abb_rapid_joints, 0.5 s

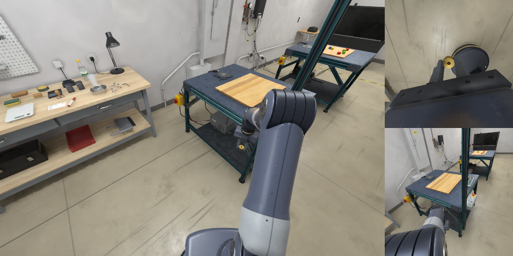R joints 14 47 76 1 57 -165, 556 -120 138, 0 1 -100, -49 -87 -1, 27. Torso joints 565. Base. Head 0 43. Camera 23 153 776, 73 0 -68, 0 -100 0
MoveAbsJ [13.9,47.1,76.0,0.9,57.2,-165.1], vmax, fine, tool0;
g_MoveTo 26.7;
Set_torso [564.9];
Set_base [0.0,0.0,0.0];
Set_head [0.1,42.9];

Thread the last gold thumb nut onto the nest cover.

MoveAbsJ [13.9,47.2,76.0,0.9,57.2,-165.1], vmax, fine, tool0;
g_MoveTo 0.0;
Set_base [-3.9,-1.6,0.3];
